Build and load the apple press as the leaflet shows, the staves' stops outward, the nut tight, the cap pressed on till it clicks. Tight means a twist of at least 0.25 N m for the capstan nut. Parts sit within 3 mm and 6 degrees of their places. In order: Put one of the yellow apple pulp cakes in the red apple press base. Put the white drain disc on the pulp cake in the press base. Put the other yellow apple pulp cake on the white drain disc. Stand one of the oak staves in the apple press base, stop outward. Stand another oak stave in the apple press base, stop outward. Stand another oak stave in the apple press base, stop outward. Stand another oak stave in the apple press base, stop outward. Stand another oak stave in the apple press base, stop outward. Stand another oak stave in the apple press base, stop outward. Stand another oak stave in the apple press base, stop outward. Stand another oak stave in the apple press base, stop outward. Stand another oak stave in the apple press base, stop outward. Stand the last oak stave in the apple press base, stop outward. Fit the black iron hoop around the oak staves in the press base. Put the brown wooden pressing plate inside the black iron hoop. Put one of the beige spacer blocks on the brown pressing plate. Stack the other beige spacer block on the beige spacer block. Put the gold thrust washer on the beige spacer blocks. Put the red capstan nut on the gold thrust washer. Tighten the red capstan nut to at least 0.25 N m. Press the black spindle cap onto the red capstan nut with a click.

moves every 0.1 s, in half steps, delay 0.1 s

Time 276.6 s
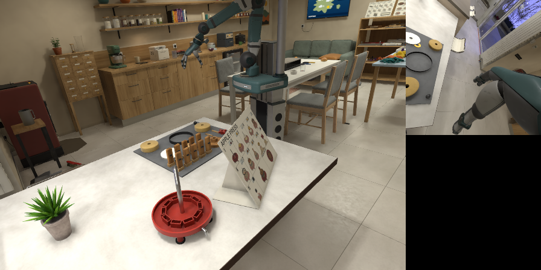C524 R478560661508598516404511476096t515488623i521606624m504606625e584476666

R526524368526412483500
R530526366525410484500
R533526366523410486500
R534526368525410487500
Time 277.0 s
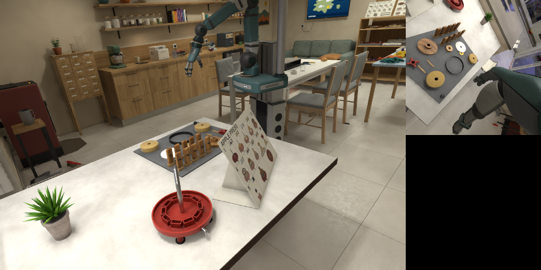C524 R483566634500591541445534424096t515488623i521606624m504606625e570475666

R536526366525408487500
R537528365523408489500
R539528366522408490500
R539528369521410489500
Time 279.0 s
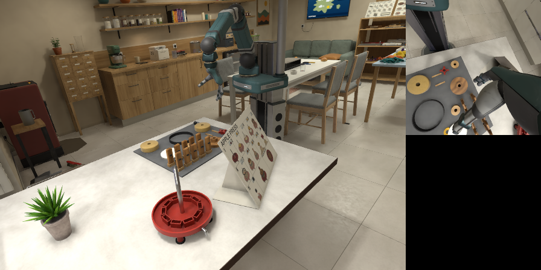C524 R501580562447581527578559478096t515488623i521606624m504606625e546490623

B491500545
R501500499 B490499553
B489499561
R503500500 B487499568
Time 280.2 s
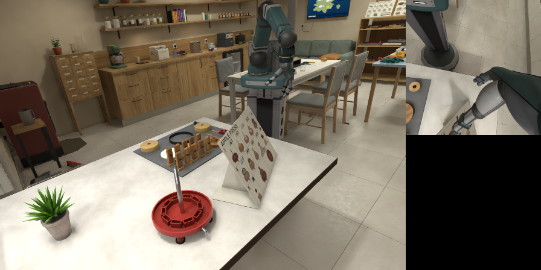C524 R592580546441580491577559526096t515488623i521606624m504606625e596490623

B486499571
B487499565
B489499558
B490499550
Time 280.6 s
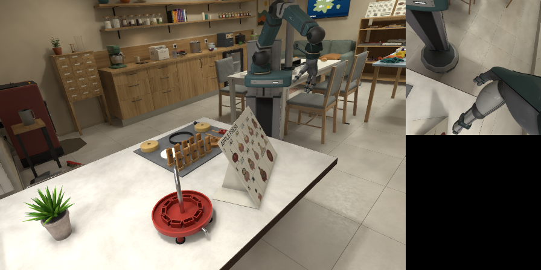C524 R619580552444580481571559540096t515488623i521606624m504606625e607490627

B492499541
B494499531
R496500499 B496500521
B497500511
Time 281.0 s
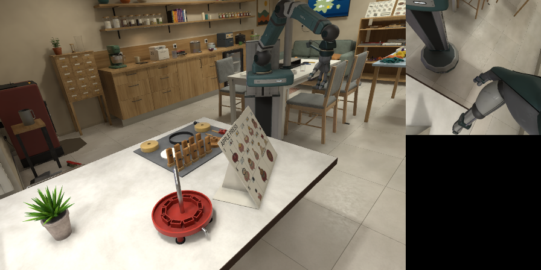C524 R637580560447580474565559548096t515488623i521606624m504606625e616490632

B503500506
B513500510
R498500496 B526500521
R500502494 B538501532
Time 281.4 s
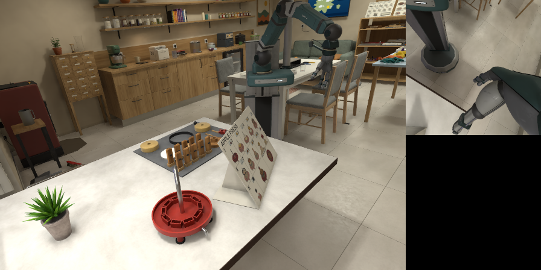C524 R640580560447580472564559550096t515488623i521606624m504606625e617490632

B548501541
B556502547
R501500499 B562503552
B566503554
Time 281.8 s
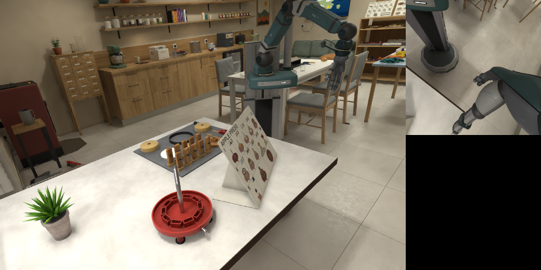C524 R652580545451580467558559556096t515488623i521606624m504606625e621490615

B566503553
B562503551
B557503547
R500500503 B549502539
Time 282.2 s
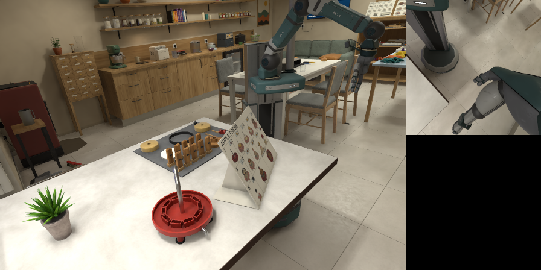C524 R672580528457581460548559565096t515488623i521606624m504606625e630490592

B540501531
B528501522
B514500512
R497498503 B505500499
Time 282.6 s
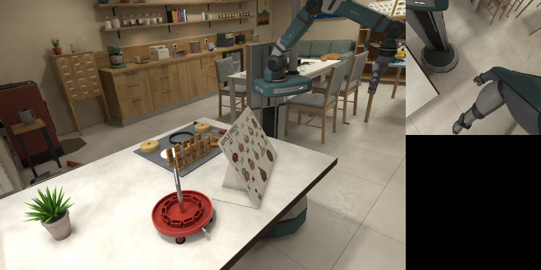C524 R686580518461581456541559570096t515488623i521606624m504606625e638490578

B503500487
B506500475
B511500463
R498500496 B514500452
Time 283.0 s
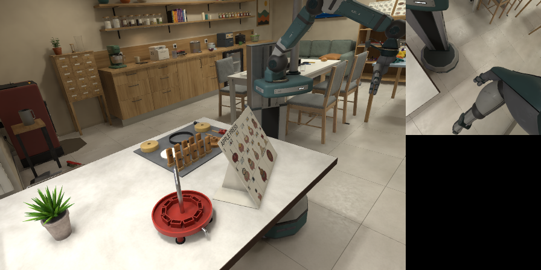C524 R683580515460580456544559568096t515488623i521606624m504606625e637490575

B517499443
R496498499 B519499435
B521499429
B523499424
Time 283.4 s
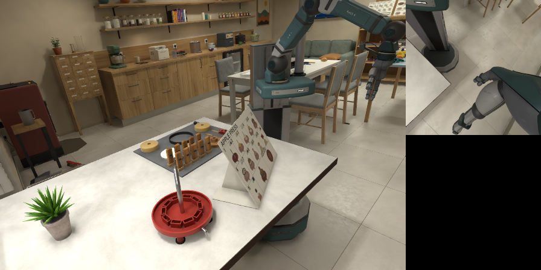C524 R664580495453580464554559560096t515488623i521606624m504606625e629490563

R499500499 B524498420
B524498419
B524498421
B523499425
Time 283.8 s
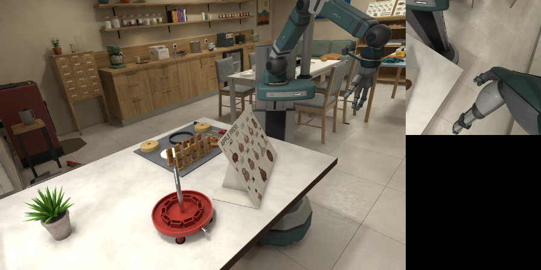C524 R633580474446580476566559546096t515488623i521606624m504606625e614490548

B522499428
B520499434
B517499441
R501500501 B514499451
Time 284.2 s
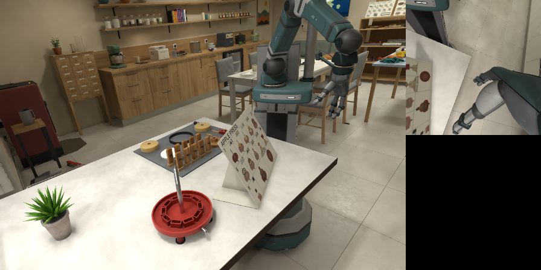C524 R597580460442581489575559530096t515488623i521606624m504606625e595490536

B511499462
B508500474
B505500486
R504498501
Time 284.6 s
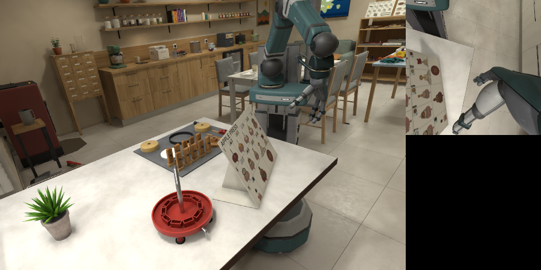C524 R582580457441581494578559522096t515488623i521606624m504606625e588490533

hold
hold
hold
hold
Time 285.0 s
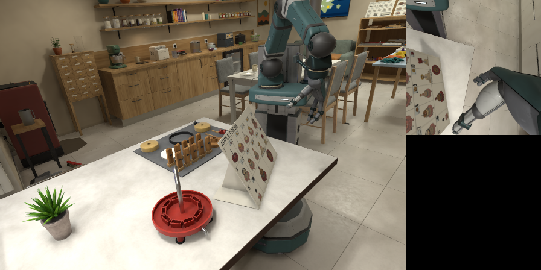C524 R581580457441580495578559522096t515488623i521606624m504606625e588490533

Rt500499500i500502500
Rt500493497i500508496m500504498
Rt498486492i500516491m500513492
Rt500481488i500521486m500516489
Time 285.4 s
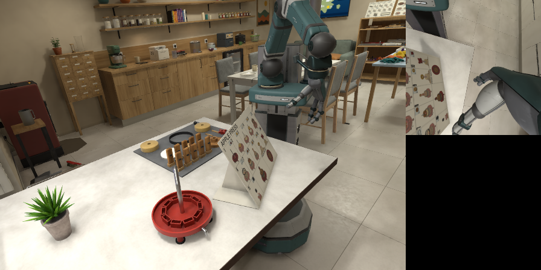C524 R581580457441580495578559522096t515484621i521608623m504608624e588490533

Rt500483487i500519485m500516488
Rt500489490m500511491
Rt501494494m500508493
Rt499498498m500505496
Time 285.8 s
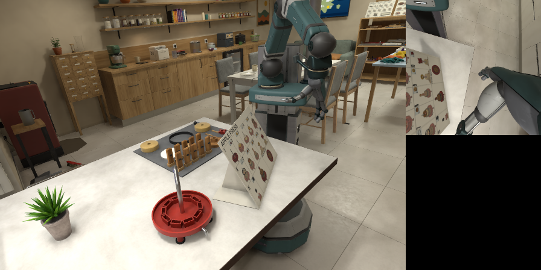C524 R581580457441580495578559522096t514465608i521629608m504627611e588490533

Rt501499499
R493500507499504501500t500507507i500488510m500489510
R483500519497514500500t501512509m500488510
R466500539493526502500t500511508i500488509m500488509
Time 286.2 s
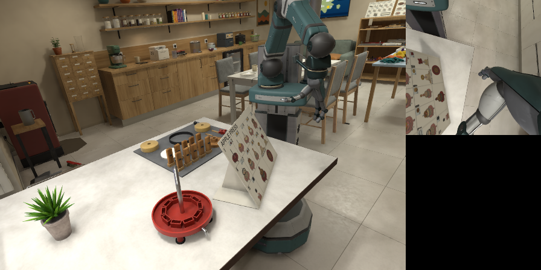C524 R580580459440580497579559518096t515469612i521621615m504622616e587489535

R450500557490540502500t500509506m500494504
R435498573487554502500t500503503i500495502m500498500
R423498587485564502500t500494497i500499501m500499501
R414498595483572501500t500497497
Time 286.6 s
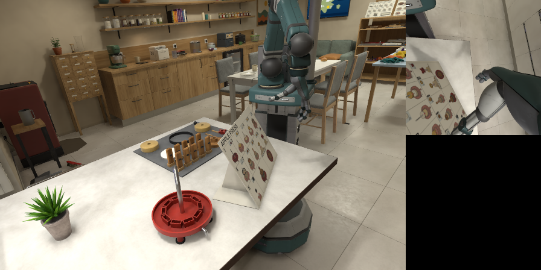C524 R569580471440580509579560489096t515477618i521615619m504616619e584484544

R411498597483578501500t500500499i500501500
R410498599482582500500t500502501
R411498597482584500500
R407498599482586500500t500503502
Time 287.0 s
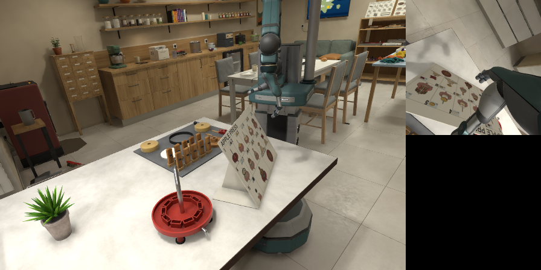C524 R551580493452582530557555440096t515475616i521615619m504616620e581477563

R404498599482588500500t500508503i500494502m500496501
R401498602482592500500t500501500i500500499m500499500
R402496605480594501500t501500500i500501499m500501500
R399496608479594503500
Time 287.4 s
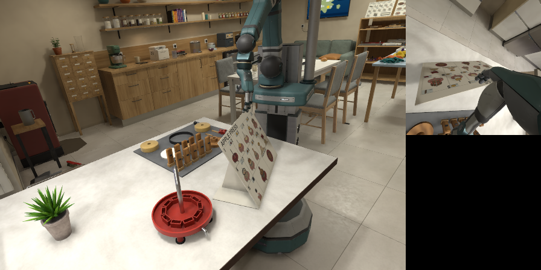C524 R533580514477588542506544410096t515479618i521613619m504614620e583475577

R398498610478592504500t501499500
R398498612478594504500t499500500
R398498615476594506500t499500500
R401498618476592509500
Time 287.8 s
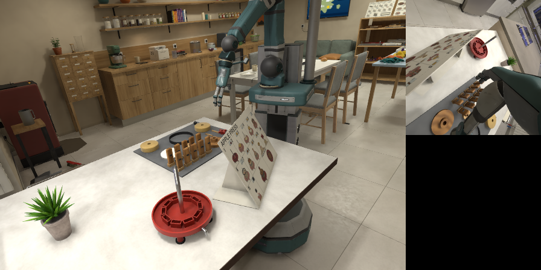C524 R515580534503594533445529422096t516478618i521615618m504616620e588475583

R404498621476588509500
R407506623477586511500
R414516627475584513500
R428532629477580514500
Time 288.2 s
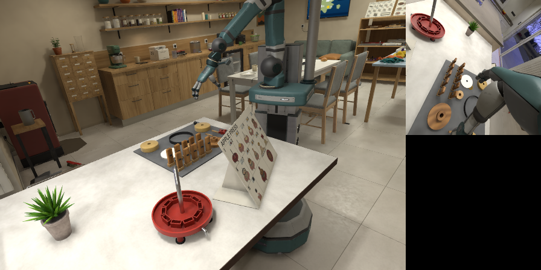C524 R496581556511599509406514468096t515478618i521615618m504616620e587475582

R445550628478574515500
R462568624478568515500
R477582619481562515500
R489592615484558515500
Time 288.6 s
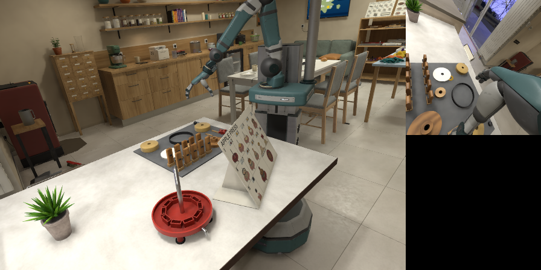C524 R486592579501599488402503519096t515478618i521615618m504616620e577475582

R495596611484554515500
R501596608487552515500
R502598606487550515500
R501596605487548518500
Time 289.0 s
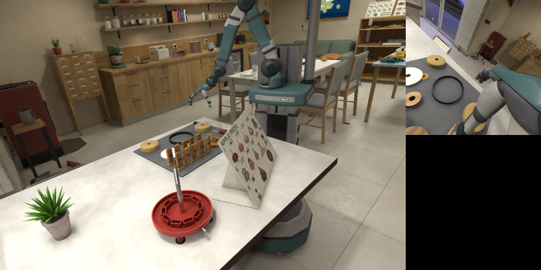C524 R484612600484596478417499555096t515478618i521615618m504616620e555480589

R499594601487546518500
R501592589490540515500
R501590568492530512500
R503580545495518509500
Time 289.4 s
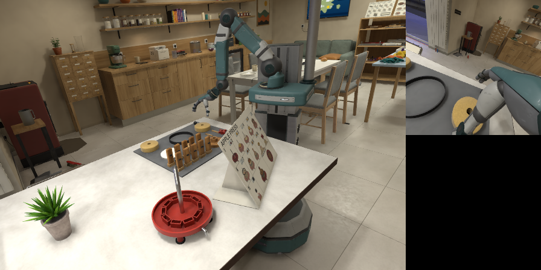C524 R483631618466591476438497578096t515478618i521615618m504616620e534495604

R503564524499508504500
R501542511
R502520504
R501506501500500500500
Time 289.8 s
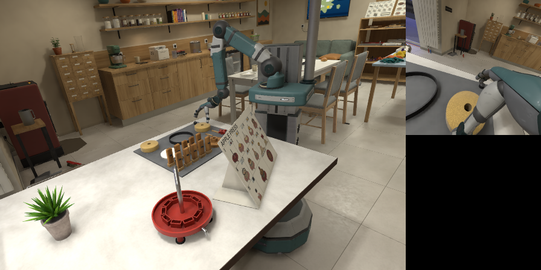C524 R483642623462590477443497582096t515478618i521615618m504616620e524509612

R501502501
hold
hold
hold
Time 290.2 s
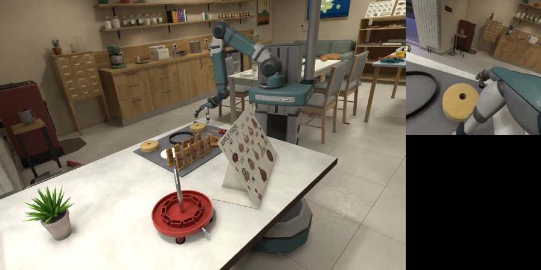C524 R483643623462590477443497582096t515478618i521615618m504616620e524510612

R490510502
R480522504
R482534505
R493540502t500505502i500497502m500494503
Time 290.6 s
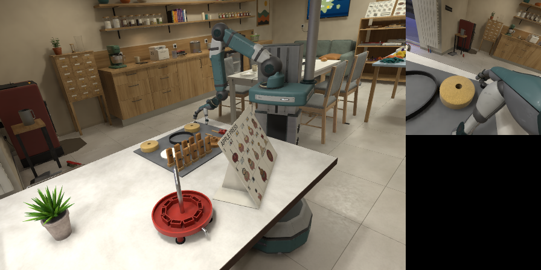C524 R481646623463590477442497582096t515478618i521615618m504616620e522512613

R499540499
R500534500t500504502i500497502m500494503
R500522500i500496503m500495503
Rm500495503
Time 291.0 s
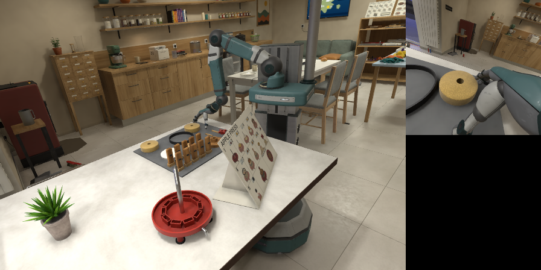C524 R481652624461590478442495582096t515483620i523614619m504610623e518519615

Rt500501502i497493504m500495502
Rt500503502i497490504m500494500
Rt500505503i497490505m500495500
R495512493t500507503i497490504m500495500
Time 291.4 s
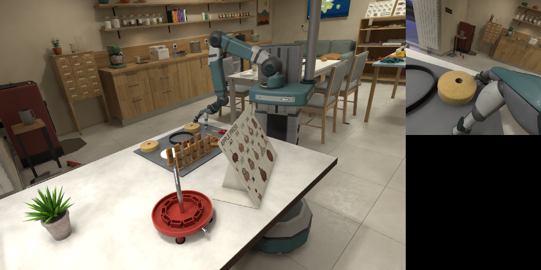C524 R481652624460589479443493582096t515484622i525612621m504603625e518521615

Rm500495500
Rt500505501i496490503m500495500
Rm500495500
Rt500507501m500495500
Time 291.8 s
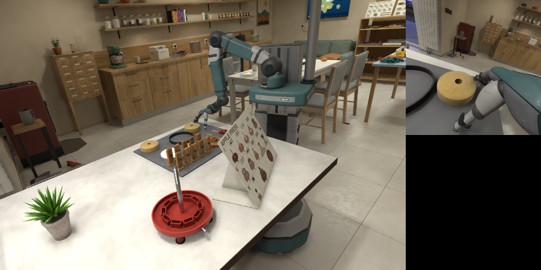C524 R481652625460589479443493582096t515491624i525609623m504597625e518521615

Rt500507500m500495500
Rt500506500m500495500
Rt500504500m500495500
Rt500506500i496498501m500495500
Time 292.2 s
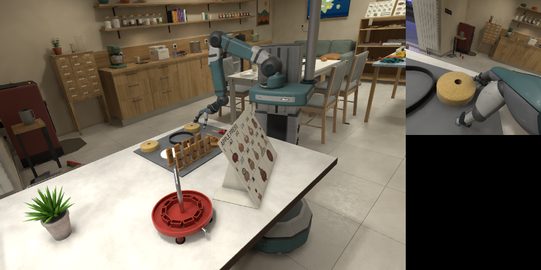C524 R480652625459589480443493582086t515499624i525608623m504591625e518521615

Rt500506500m500495500
Rt500505500m500495500
Rt500505500m500495500
R495512490t500505500
R495510490t500490500i496487503m501512500
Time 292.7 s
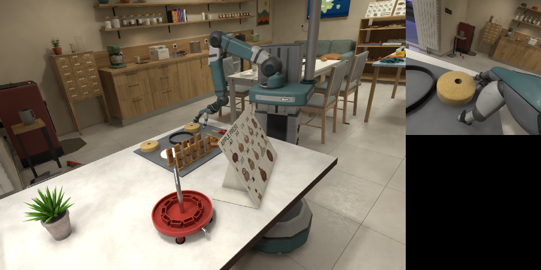C524 R481652625460589479443493582079t515505624i525611622m503588625e518521615

Rt500478497i496497500m501522498
Rt500475494i496504495m501529494
Ri495504495
Rt500490496i494506493m500509496
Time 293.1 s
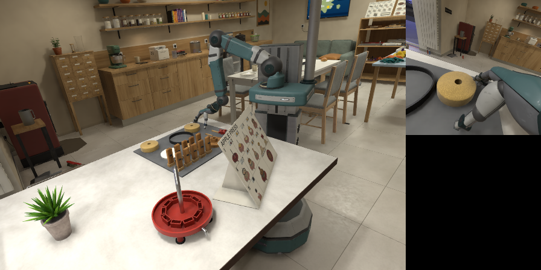C524 R481652625460589479443493582096t515488622i525611622m504608624e518520615

Rt500495498i494504495m500501499
R500502494
R498486496499500499500i500500501
R500472497i502499503
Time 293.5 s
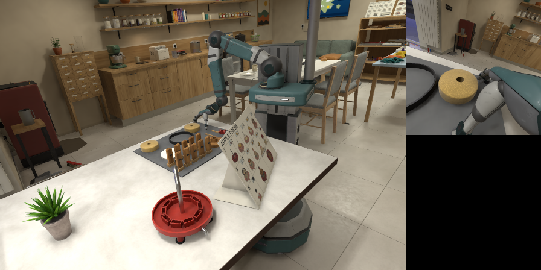C524 R480653624462590477442496582096t515479618i518617615m504616620e518521615

R500464500i503498503
R501464499i502498502
R499466499
R499470499
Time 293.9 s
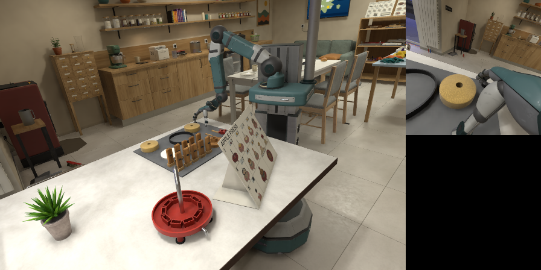C524 R480647624462590477442496582096t515478618i521616618m504616620e521514613

R500482500
R500494500
hold
hold
hold
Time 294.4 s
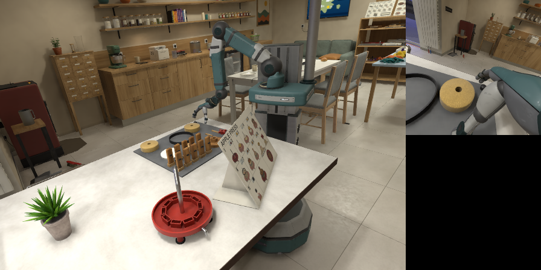C524 R480643624462590477442496582096t515478618i521615618m504616620e524510612

R500482500
R500460500
R501432499
R501412499
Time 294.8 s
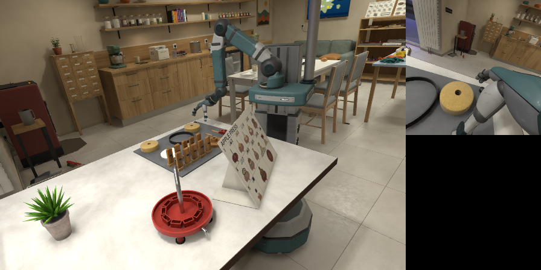C524 R480637623462590477442497582096t515478618i521615618m504616620e526506611

R500392500
R500380500
R499374499
R499376499
